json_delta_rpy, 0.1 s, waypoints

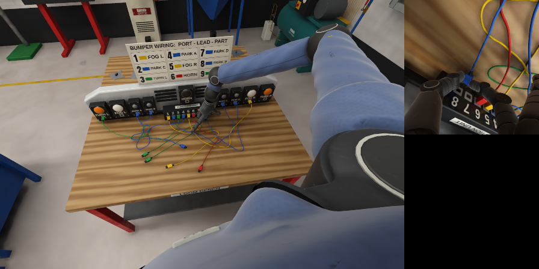R 782 -456 898, 24 0 -97, -27 96 -7, 71, tips 0 -27 182, 15 126 155, -15 5 175. Base. Head -30 53. Camera 121 -47 1752, 52 -30 -80, -51 -86 0

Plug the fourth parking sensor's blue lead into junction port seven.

{"arm": {"position": {"x": -4.9, "y": -5.3, "z": -4.1}, "rotation": {"roll": -0.8, "pitch": -0.2, "yaw": 2.2}, "grip": 0.36, "thumb": {"thumb_x": 0.0, "thumb_y": 8.6, "thumb_z": -3.2}, "index": {"index_x": 0.0, "index_y": -1.0, "index_z": 1.0}, "middle": {"middle_x": 0.0, "middle_y": -3.8, "middle_z": -1.8}}, "base": {"forward": -0.1, "left": -0.1, "turn_left": -0.1}, "head": {"pan": 0.5, "tilt": -0.1}}
